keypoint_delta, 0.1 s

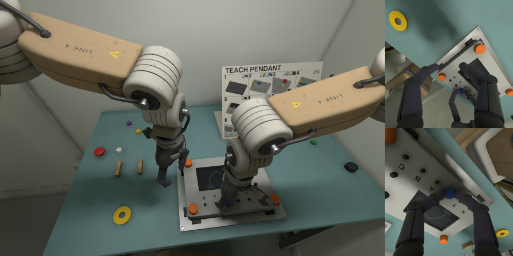R 106 498 189, 0 100 1, -69 0 -72, 16, tips 0 -16 146, 0 17 146. L -50 432 236, 0 100 -2, 55 1 83, 41, tips 0 29 147, 0 -28 147. Base. Camera 563, 0 72 69, 100 0 0

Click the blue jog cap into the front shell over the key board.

R500500500490501490510500511t500510496i500485494 L500500500503500504498500496t500501500i500500500 B500500500
